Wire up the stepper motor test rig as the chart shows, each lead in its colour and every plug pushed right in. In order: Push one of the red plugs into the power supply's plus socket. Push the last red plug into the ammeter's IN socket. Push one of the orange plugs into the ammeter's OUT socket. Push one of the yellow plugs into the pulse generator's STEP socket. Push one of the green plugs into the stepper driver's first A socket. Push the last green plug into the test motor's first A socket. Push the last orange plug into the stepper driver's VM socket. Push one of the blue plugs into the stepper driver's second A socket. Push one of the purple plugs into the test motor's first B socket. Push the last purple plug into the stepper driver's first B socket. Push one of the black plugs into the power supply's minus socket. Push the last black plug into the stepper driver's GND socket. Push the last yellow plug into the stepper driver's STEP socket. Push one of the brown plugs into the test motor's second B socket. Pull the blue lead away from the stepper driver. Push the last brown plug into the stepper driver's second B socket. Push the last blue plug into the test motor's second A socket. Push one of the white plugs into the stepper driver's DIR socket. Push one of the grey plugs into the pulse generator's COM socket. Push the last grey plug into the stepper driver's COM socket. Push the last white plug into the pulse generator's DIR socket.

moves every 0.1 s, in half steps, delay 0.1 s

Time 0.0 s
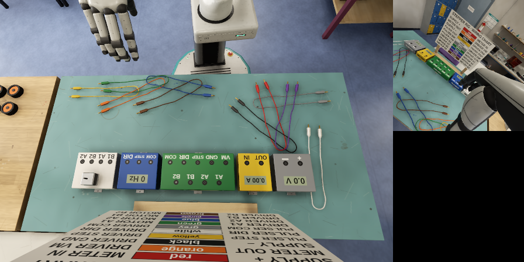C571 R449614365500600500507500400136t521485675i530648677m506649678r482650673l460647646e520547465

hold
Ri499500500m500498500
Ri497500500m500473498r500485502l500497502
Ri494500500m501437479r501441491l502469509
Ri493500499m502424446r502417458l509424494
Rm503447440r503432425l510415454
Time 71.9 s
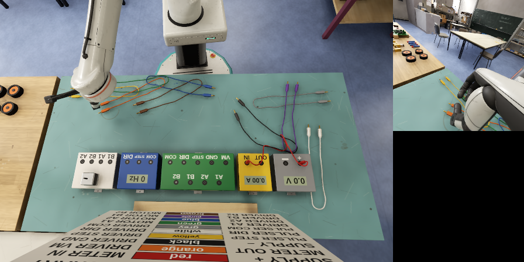C571 R395668340472595487458500591005t524547655i525586657m509562605r486557594l470555585e463564409

hold
hold
R501504504t500498500i500502500
R501514504
R500524502
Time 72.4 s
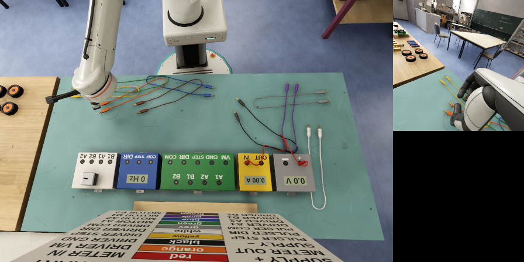C571 R395669340472595487458500591007t524546655i525587657m509562605r486557594l470555585e463565408

R500532502
R500542502
R500548502
R502548502
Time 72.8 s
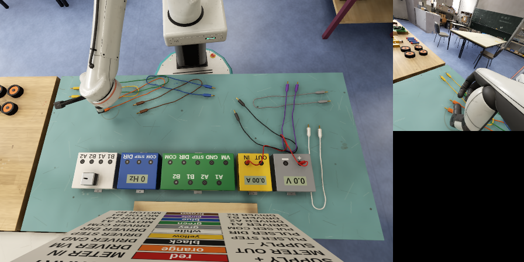C571 R395679340472595487458500591008t524546655i525588657m509562605r486557594l470555585e461568405

R504544503
R504542503
R502536502
R500528502
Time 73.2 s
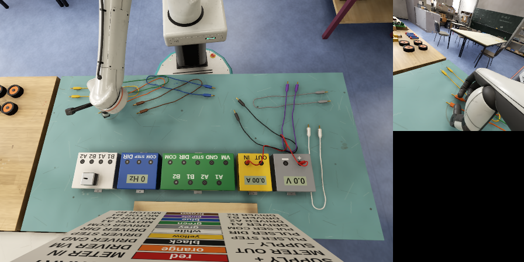C571 R395689340472595487458500591008t524546655i525588657m509562605r486557594l470555585e460571401

R500516502
R500506502
hold
hold
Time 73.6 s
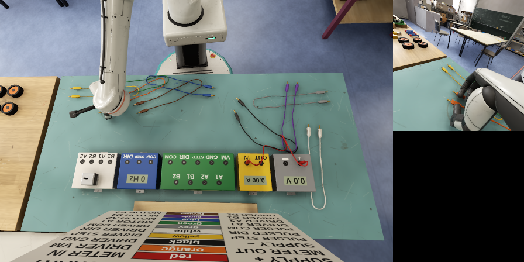C571 R395691340472595487458500591008t524546655i525588657m509562605r486557594l470555585e460572400

R500500502
R500504500
R502508500
R502510500
R500510502
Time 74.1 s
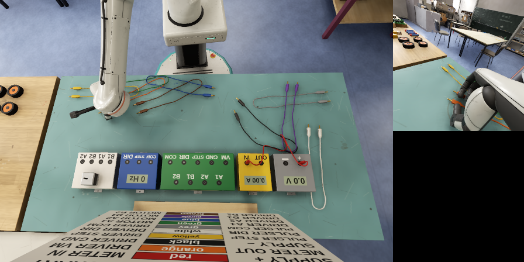C571 R395693340472595487458500591008t524546655i525588657m509562605r486557594l470555585e460573399

R500510502
R500508502
R500510502
Rt500506500i500496501
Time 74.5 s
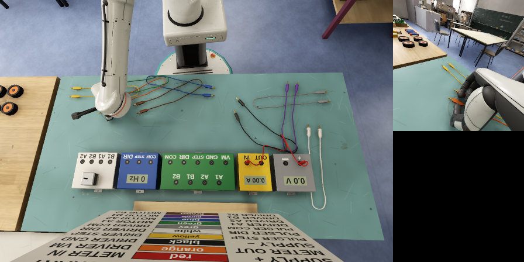C571 R395694339471595487458500591007t524546655i526586656m509562605r486557594l470555585e459573399

R501508504i500497501
Rt500505500i500497502
Rt500503500i500497502
Rt500503500
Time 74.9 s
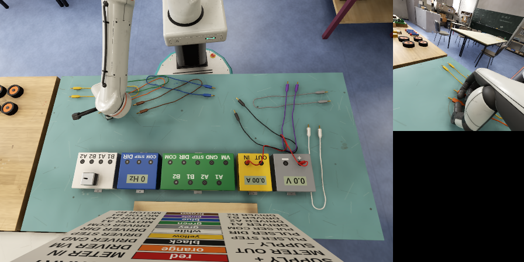C571 R395694340471595487458499591000t524551655i526581656m509562605r486557594l470555585e459573399

Rt500503500i500496501
Rt500499499i499500500
Rt501501498i500499499r500500499l501500499
Rt501503498i501497498m500500496r500500496l501501496
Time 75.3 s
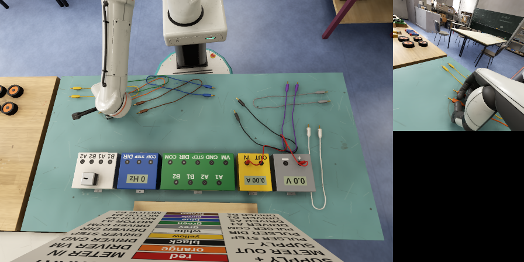C571 R395694340471595487458499591000t524552655i526580656m509562605r486557594l470555585e459573399

Rt501504499
Rt500504499m500500495r500500496l501501496
Rm500500495r500500496l501501497
Rr500500496l500501497
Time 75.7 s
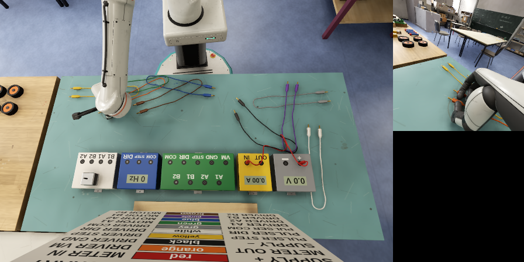C571 R395694340471595487458499591000t525553655i527580656m509562600r486557589l470556580e459573399

Rm500500496r500501496l500500497
Rm500500496r500501496l500501497
hold
Rm500501497r499501497l500501498
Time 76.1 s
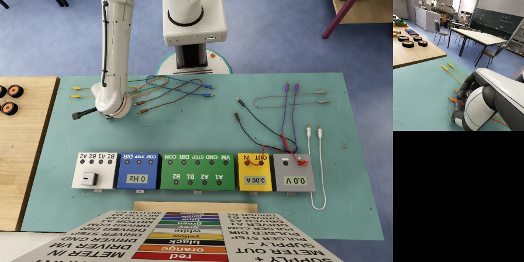C571 R395694340471595487458499591000t524553655i527580656m509562594r486558584l470558576e459573399

hold
Rr499502498
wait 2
R500500500
R502490500
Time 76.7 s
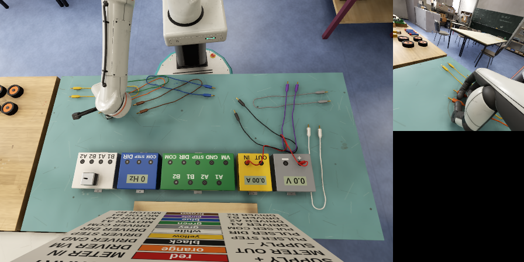C571 R395694340471595487458499591000t524553655i527580656m509563592r485560581l469558574e459573399

R502484502
R502482502t501502499i500498500r500500501
R498480502m500500502r500499502l501500502
R496480501m500499503r500499503l501499502
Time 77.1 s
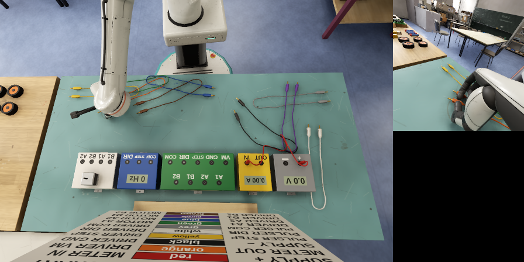C571 R395691340472595487458500591000t524553655i526580657m509563592r486560582l469558574e460572400

R498488502m500499503l501499502
Rm500500502r500500502l500499502
hold
hold
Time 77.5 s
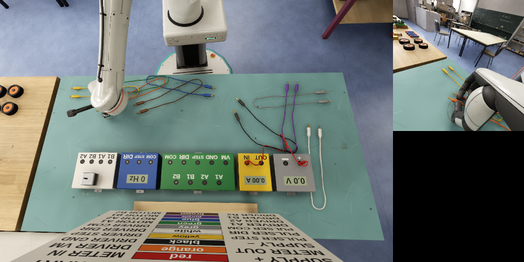C571 R395689340472595487458500591000t525553655i526580657m509562595r486559585l470557577e460571401

hold
R502496500t500503498i500497498m500500501
R504492499t500505498i500495498m500500498r500500498l501501498
R507492497m500501496r500501496l501501497
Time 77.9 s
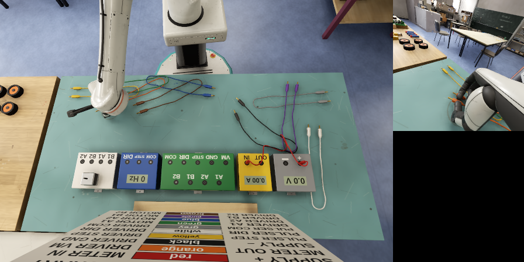C571 R395689339472595487458500591000t525553654i526580657m509562596r486559585l469557577e460571401

R507492497m500500496
R505494497i501495497m500501496r500501497l500501497
R503494496r500501497
R505494497
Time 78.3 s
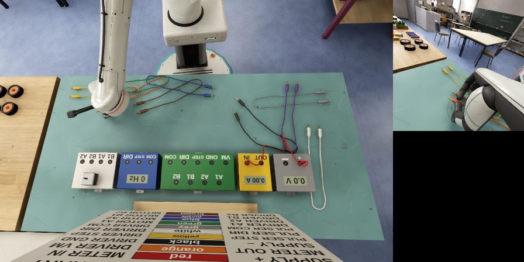C571 R396688338472595487458500591000t524553655i526579657m509564590r486560581l469559573e461571400

R505494497
hold
hold
hold
R507492493496500497500
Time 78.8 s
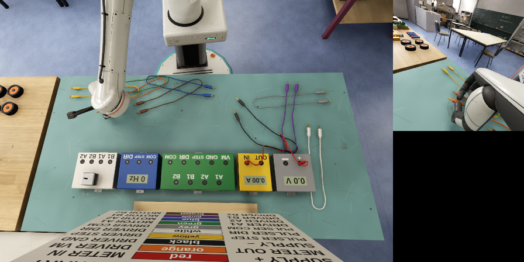C571 R397687337472595487458500591000t524553655i526579657m509564590r486560580l469559573e461571400

R517484483494500497500
R531478475493498495500
R544476469489498492500
R554474467488498490500
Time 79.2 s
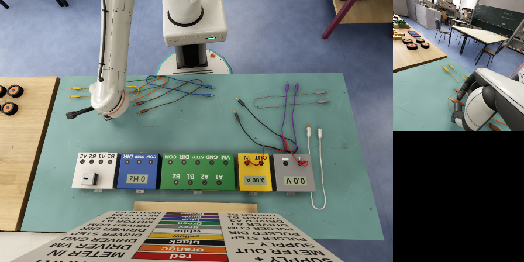C571 R402684332475595482457505590000t524553655i526579657m509564590r486560580l469559573e463570402

R564478468488498486500i501494497m500500499r499501499l500501499
R568484469487500482500t501506497i501493496
R568484469487500482500t501508497
R565484473487500480500t502509496i502491495
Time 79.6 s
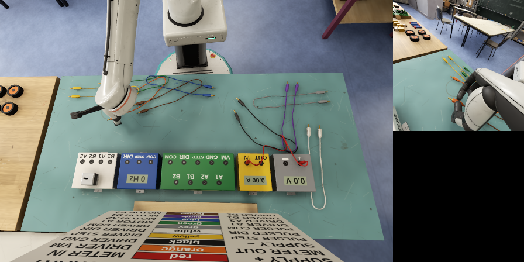C571 R416680324485595473459518589000t524553655i526579657m510564589r485561579l469560572e467567404

R567484477488500478500t502510496
R568486481488502476500t501511495i502490494
R572490484488502474500
R574490484489502472500i502489494
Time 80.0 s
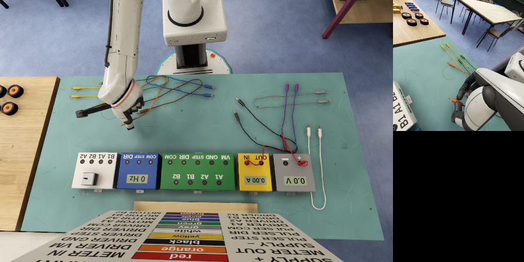C571 R432677318499594465464532587000t524553655i526579657m510564589r485561579l469560572e469565406

R574486484489502472500t502512494
R571488486491502472500
R573490486491504470500
R571492486491504470500
